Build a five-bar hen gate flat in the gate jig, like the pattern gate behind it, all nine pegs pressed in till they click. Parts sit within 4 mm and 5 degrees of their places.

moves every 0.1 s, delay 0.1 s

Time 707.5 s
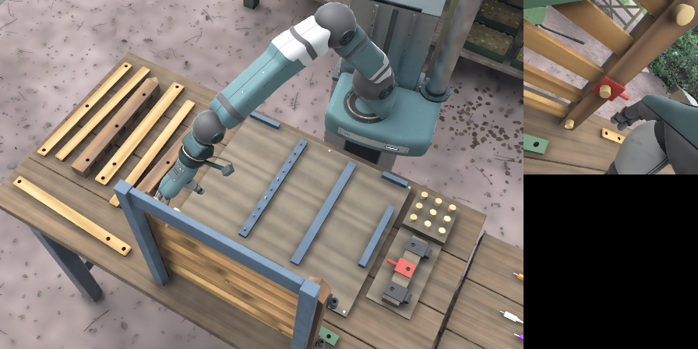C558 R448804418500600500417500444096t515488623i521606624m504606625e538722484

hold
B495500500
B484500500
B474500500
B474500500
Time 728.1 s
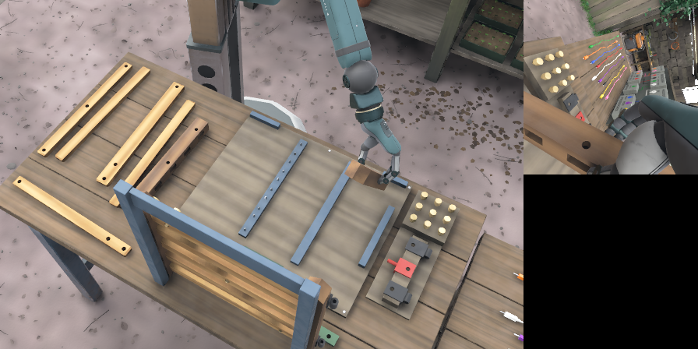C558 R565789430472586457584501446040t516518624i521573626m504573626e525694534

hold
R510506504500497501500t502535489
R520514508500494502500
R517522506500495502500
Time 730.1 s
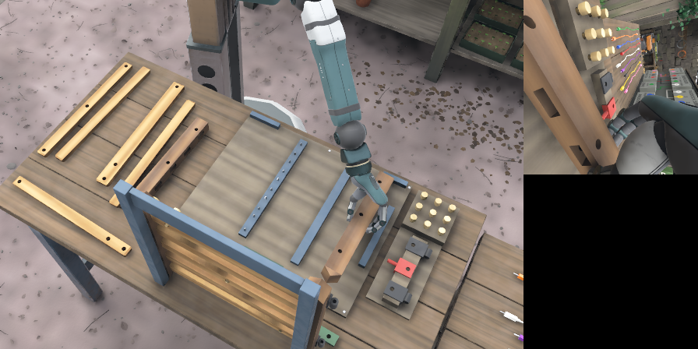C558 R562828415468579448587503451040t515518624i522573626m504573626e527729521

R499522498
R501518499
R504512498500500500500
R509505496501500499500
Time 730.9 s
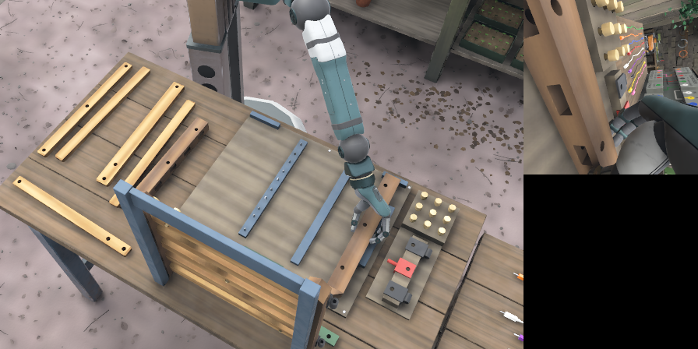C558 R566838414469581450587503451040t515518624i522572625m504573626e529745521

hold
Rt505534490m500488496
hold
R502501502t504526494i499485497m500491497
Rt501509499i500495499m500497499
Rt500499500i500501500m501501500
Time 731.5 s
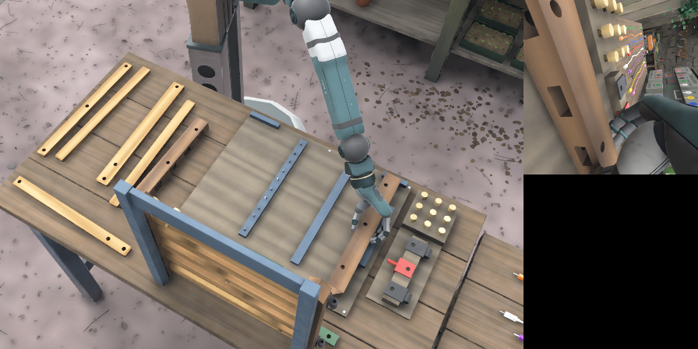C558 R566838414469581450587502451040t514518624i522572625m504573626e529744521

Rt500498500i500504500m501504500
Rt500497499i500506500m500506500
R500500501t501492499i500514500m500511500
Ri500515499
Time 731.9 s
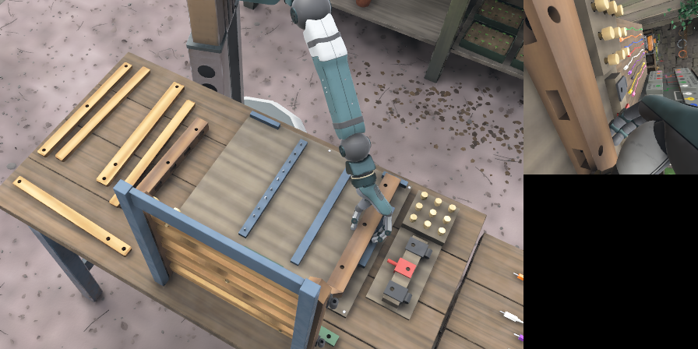C558 R567838415469581450587503451047t514513625i521575625m504576626e529744521

Rt501495500i500513499
Rt501500500i500505499m500501499
R499500500t501502500i500497500
Ri500495501
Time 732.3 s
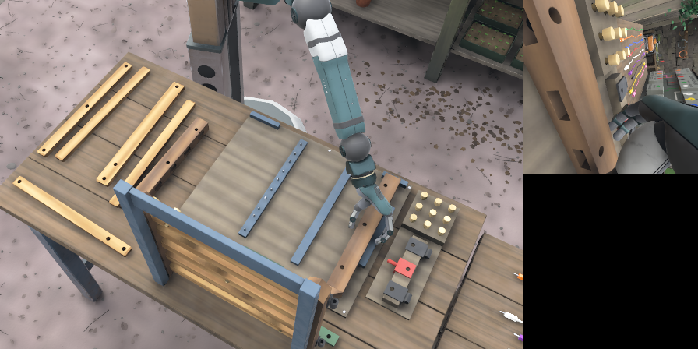C558 R567838415469581450587503451065t515507624i521590624m504585626e529744521

R500500500
hold
hold
R500491500
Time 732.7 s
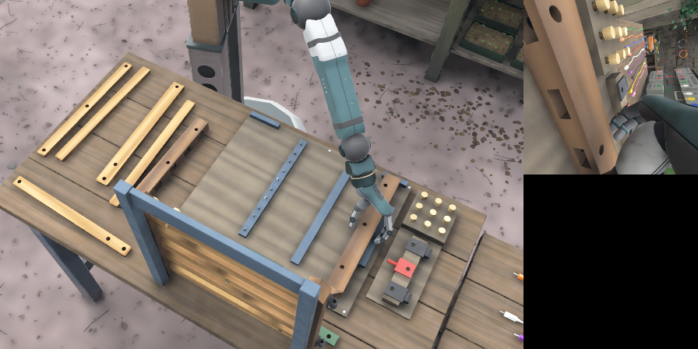C558 R567838415469581450587503451061t515508624i521585625m504584625e529744521

R500482500
R500480501501500500500
R500483501
R500490500
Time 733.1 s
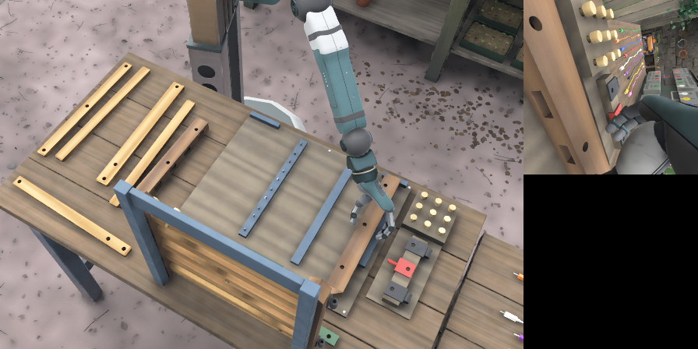C558 R567831415469581450587503451061t515509624i521585625m504584625e529738521

R500497500
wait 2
Ri500501500
Rt499496501i498506501m500489497
Rt499488501i496514500m501468479
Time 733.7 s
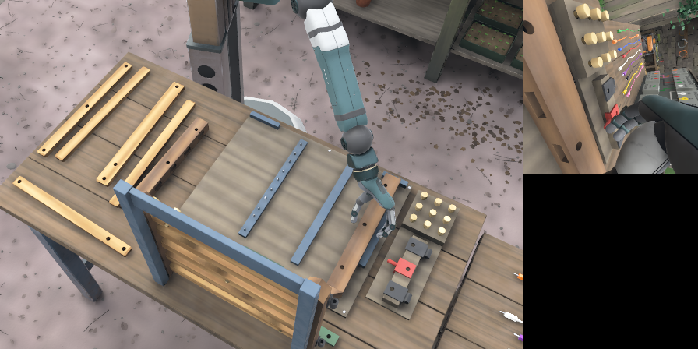C558 R567830415469581451587503451061t515509624i521585625m504584625e529736521

Rt500482500i495518499m502462461
Rt501484498i496514497m502473456
hold
Rm500499488
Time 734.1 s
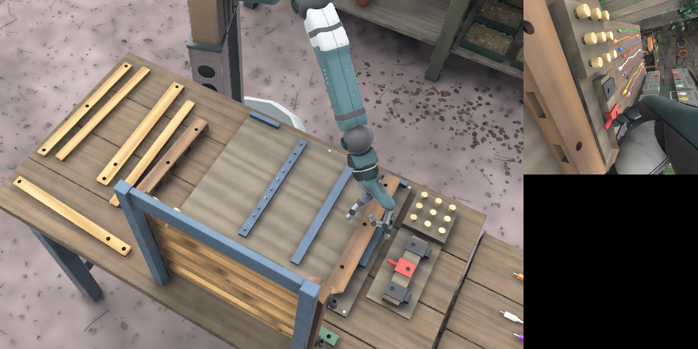C558 R567830415469581451587503451068t515491624i516604624m506544583e529736521

Rt500498500m500500495
hold
R497500500500501499500t499513501i499488502
R485500501501505496500t500517501i500481502
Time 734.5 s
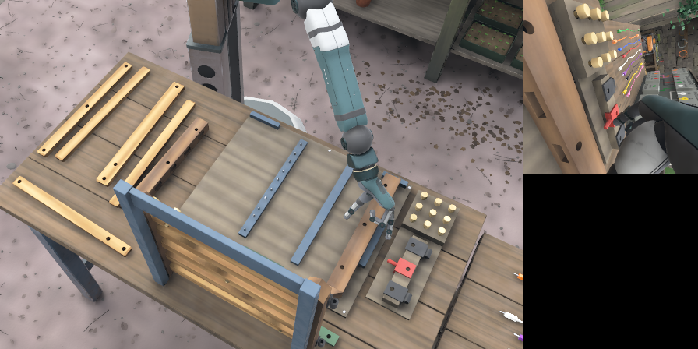C558 R567830415469581451587503451072t515488623i516605623m506544574e529736521

R471500503503511493500t500515501i500483502
R456500505504517489500t500512500i500487500
R446500506504521486500t500514500i500488500
R441500507504523485500t500513500i500489500
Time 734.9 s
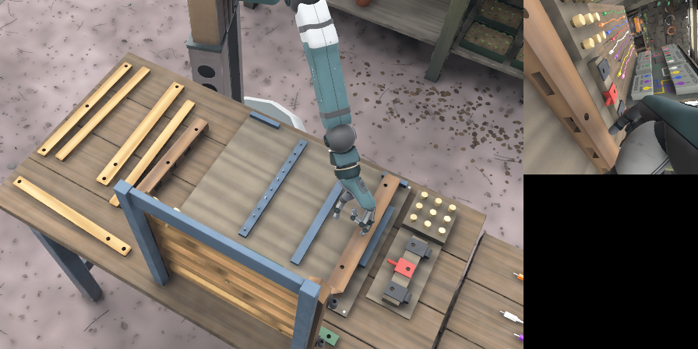C558 R553830417471587460576495435042t515507624i515584625m506544574e524730520

R440500508504523485500t501514499i501488499m500500499
R439501510504524485500t500502500i500497500m500499500
R439501511504524484500i500498500
R439501511503525484500t500515497i501484496m500500499
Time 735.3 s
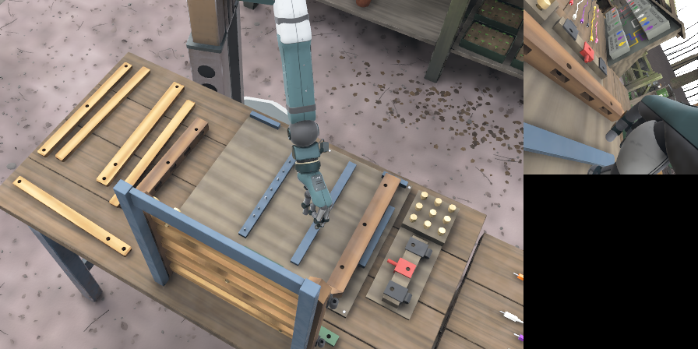C558 R528831422481595474545485412024t516519624i516574625m506543574e513721518

R439501512502526483500t499500500i500501500m500501500
R439502513501526483500t500498500m500500501
R438502513500526483500i499510502m500500501
R440502513500526483500
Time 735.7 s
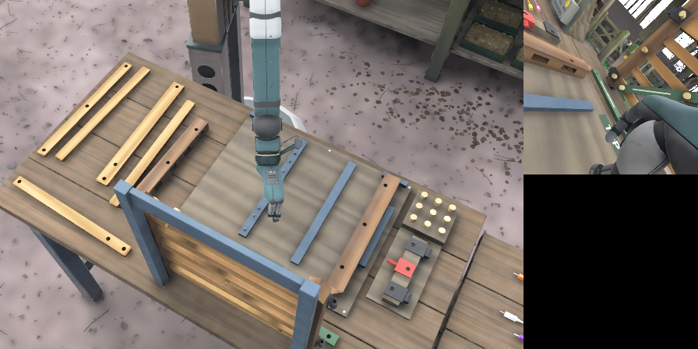C558 R503831427498598480504480402023t515520624i516573625m506543574e500715518

R440502513499527482500
R441503513498527482500
R442503514498526482500
R443503514497526483500
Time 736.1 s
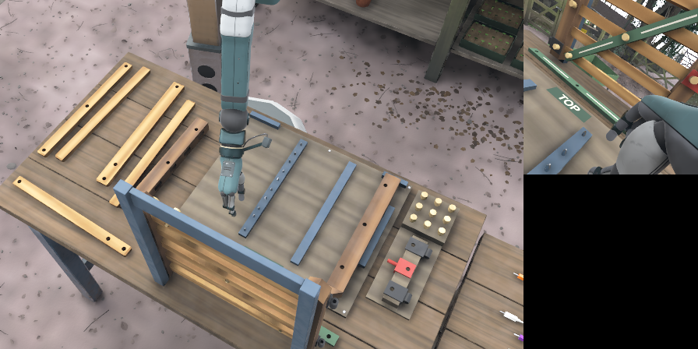C558 R481832432514596476465482408026t515518624i515575625m506543574e487713520

R444503514496526483500
R446503515496525483500
R449503515496524484500
R459502512496519488500
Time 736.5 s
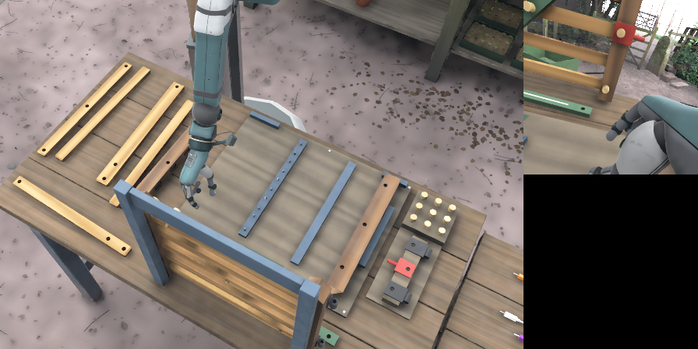C558 R458833438527589463429492430026t515518624i515575625m506543574e475714522

R471502509497513492500
R485501505498507496500
R494500502
hold
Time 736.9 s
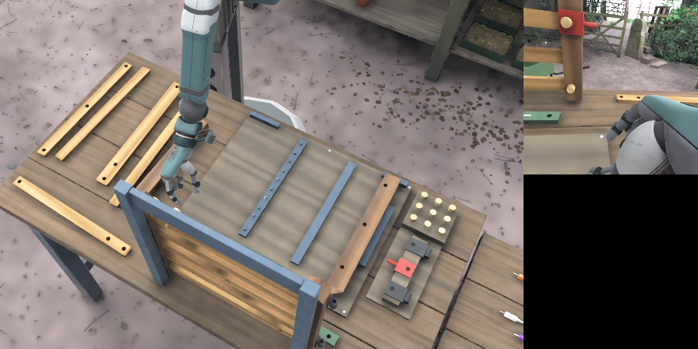C558 R446834441530583453416500446026t515518624i515575625m506543574e468715524

hold
B500500499
B502500495
B505500487
B509500477
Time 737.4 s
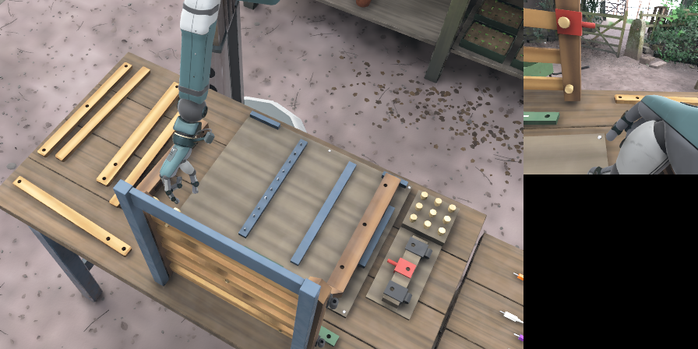C558 R445834441530583452415500447026t515518624i515575625m506543574e468715524

R500500500 B512500468
B515499460
B517499452
R500500500 B520499445
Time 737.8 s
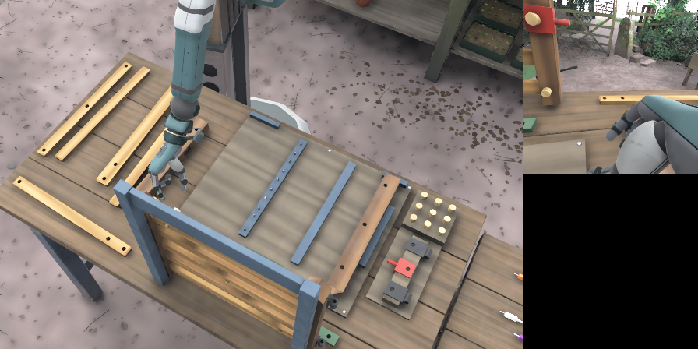C558 R437834444526583450412500453026t515518624i515575625m506543574e466715524

R500500500 B522499440
B525498433
B527498428
R500500501 B528498426
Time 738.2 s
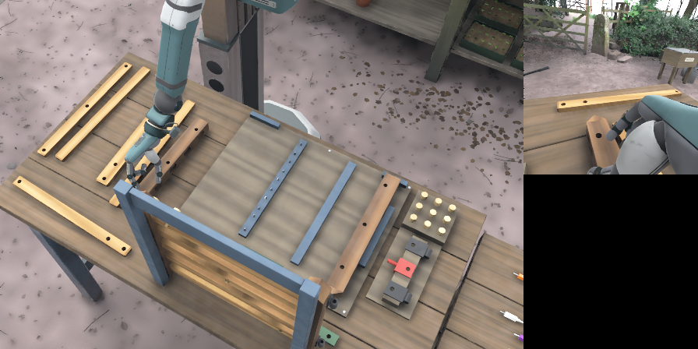C558 R418834451517583447405500469026t515518624i515575625m506543574e460715526

B528498423
R499500500 B529498419
R499500500 B530498419
B530498419
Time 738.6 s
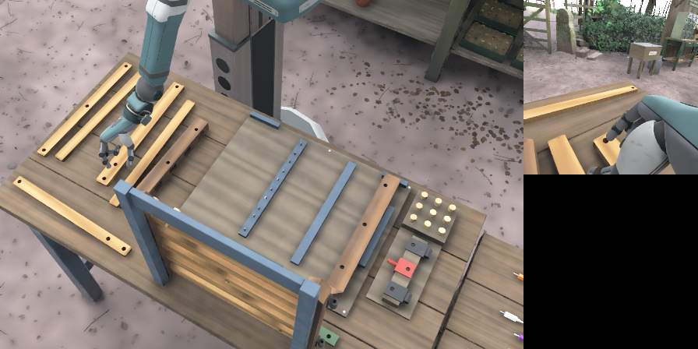C558 R396834467504583444400500492026t515518624i515575625m506543574e455715530

B530497420
B528498422
B527498427
R500500500 B526498431
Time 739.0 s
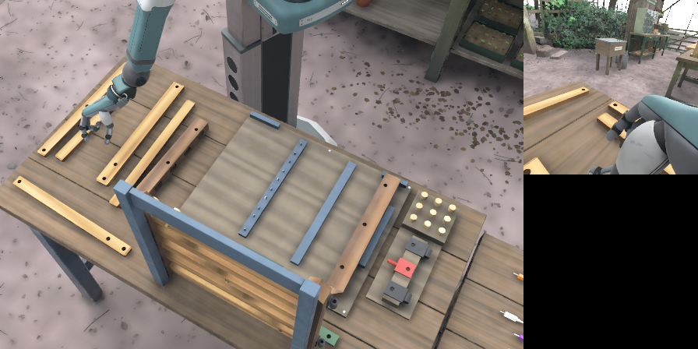C558 R378834488490583445401500517026t515518624i515575625m506543574e450715534

B524498434
B522498441
R500500500 B519498448
B517499456
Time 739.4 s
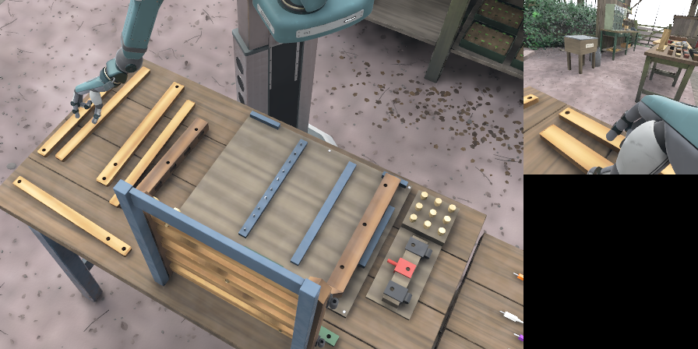C558 R366834511478583449408500539026t515518624i515575625m506543574e447715539

B514499463
R500500500 B511499471
B507499479
R500500500 B504499488
